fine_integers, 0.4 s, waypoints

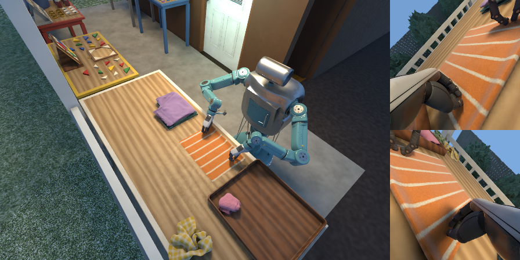R 559 -128 816, 0 0 -100, 96 28 0, 4, tips 15 38 124, 21 56 125, 5 57 125. L 562 159 816, 0 0 -100, -95 31 0, 4, tips 15 -38 124, 22 -57 126, 4 -57 125. Base. Camera 1242 539 1970, -41 -48 -77, -79 61 4
55864,-12820,81603,-18792,-25170,60,396,1519,3764,12427,2086,5642,12520,453,5677,12467,56153,15901,81606,-18414,25424,34,418,1528,-3780,12415,2161,-5739,12564,427,-5658,12507,0,0,0

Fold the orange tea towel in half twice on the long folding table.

54591,-12832,81579,-18913,-25083,40,465,1520,3690,12444,2084,5633,12518,450,5678,12462,54800,15948,81512,-18429,25434,64,542,1535,-3712,12433,2129,-5761,12571,429,-5631,12580,8,0,0
